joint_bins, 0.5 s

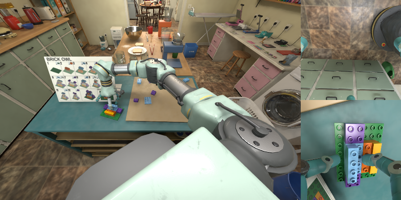R joints 81 13 -91 63 -114 101 96, 558 -37 906, -18 15 -97, -20 96 18, 94, tips 0 -28 144, 23 15 147, -95 55 130. L joints 105 80 -85 117 -128 134 -101, 359 429 1095, 0 0 -100, 0 -100 0, 142, tips 0 82 147, 71 -41 147, -71 -41 147. Torso joints 402. Base. Head -32 50. Camera 91 -38 1432, 54 -34 -77, -53 -85 0

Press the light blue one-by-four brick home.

132 129 128 130 129 132 128 171 128 128 129 128 128 128 128 128 128 128 128 128 128 128 128 128 255 128 128 128 128 128 128 128 128 128 128 128 128 128 128 128
